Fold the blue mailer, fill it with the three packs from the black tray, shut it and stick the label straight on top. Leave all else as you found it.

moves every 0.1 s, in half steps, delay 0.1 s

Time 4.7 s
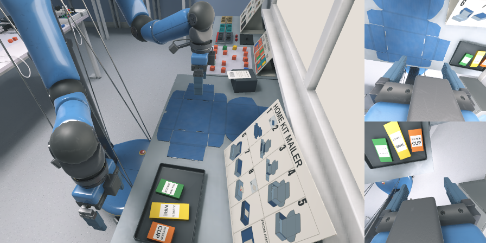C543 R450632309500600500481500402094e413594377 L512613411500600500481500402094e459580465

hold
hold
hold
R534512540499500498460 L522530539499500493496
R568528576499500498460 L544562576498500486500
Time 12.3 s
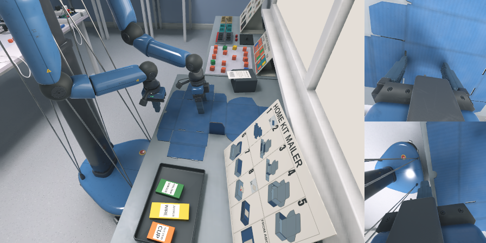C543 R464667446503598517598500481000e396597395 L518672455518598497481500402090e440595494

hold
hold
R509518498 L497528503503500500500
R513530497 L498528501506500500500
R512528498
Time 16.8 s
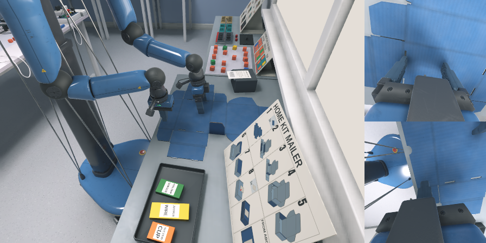C543 R472665421508598516598495482000e391597396 L518672455517598497481500402090e440595494

R487534427497500481500
R495522451498500488500
R501508483497500497500
hold
hold
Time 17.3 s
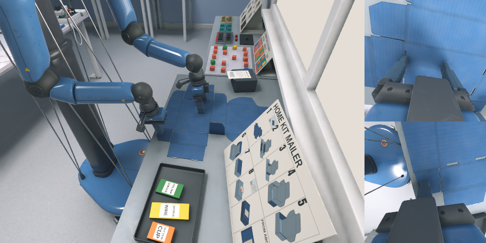C543 R470669411517598514597486482000e383595397 L518672455517598497481500402090e440595494

R498498541502500509500
R490494584503500516500
R489492601503500519500
R488494603504500517500
R490502603503498510500
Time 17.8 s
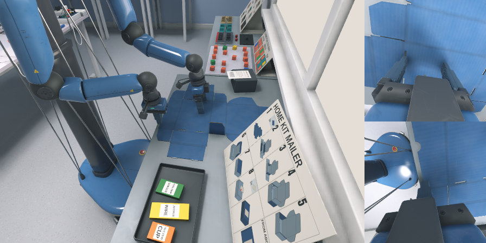C543 R468668429507599516598496482000e389596394 L518672455517598497481500402090e440595494

R494510595502498506500
R500520558
R504526517
R510524499
R513518497
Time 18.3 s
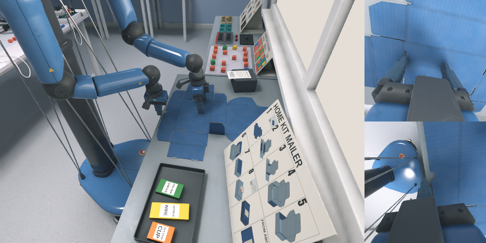C543 R466673445503599517598500483000e398597396 L518672455517598497481500402090e440595494

R517510496
R522508495
R525508495
R520506496
hold
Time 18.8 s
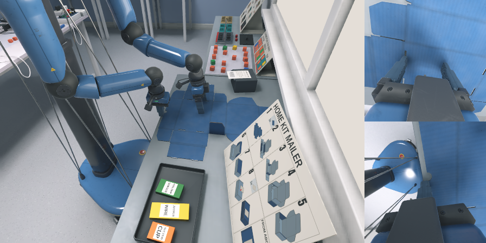C543 R468673444501599517598502483000e399597397 L518672455518598497481500402090e440595494

hold
R517492499
R521478497
R524466498
R503508500500500500500 L504504499500500500500
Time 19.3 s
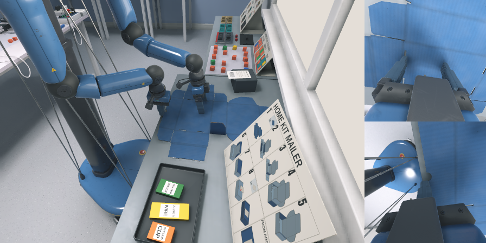C543 R470669443501599517598502483000e400597397 L518672455518598497482500402089e440595494

hold
hold
R500498500
hold
R497500500
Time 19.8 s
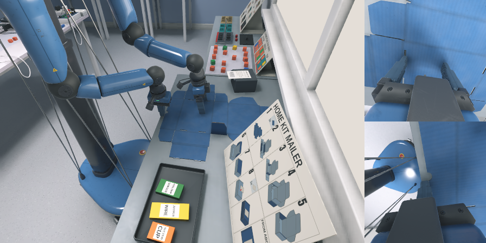C543 R469672444501599517598502483000e400597397 L519672455518598497482500402090e440595494

R491500505500500497500 L498510501
R484500509502500496500 L498514501
R490504506 L498520501
R500506500 L498524501
hold
